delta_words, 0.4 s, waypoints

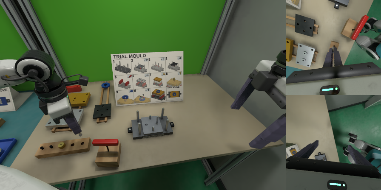R 305 284 213, 0 100 0, -22 0 -98, 128. L -251 382 255, 0 100 0, 56 0 -83, 7. Base. Camera 504, 0 64 77, 100 0 0

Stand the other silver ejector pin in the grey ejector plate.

R right 1 tipaway 0 L right 143 up 26 away 44 cw 14 close 7 B500500500
